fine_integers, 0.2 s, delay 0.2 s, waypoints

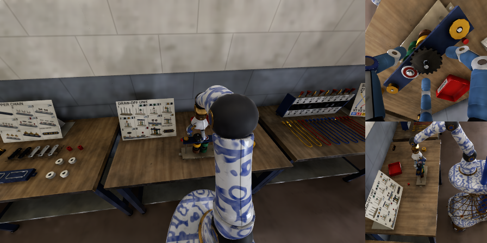R 498 14 1055, 0 0 -100, 97 26 0, 72, tips 0 -44 147, 38 22 147, -38 22 147. Base. Camera 23 145 1621, 73 -6 -68, -8 -100 0
49848,1351,105516,19084,24951,43,7167,0,-4394,14669,3802,2179,14680,-3794,2177,14668,0,0,0

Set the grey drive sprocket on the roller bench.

49848,1351,104916,19072,24941,43,6585,0,-3994,14669,3402,2029,14680,-3444,2027,14668,44,14,-8
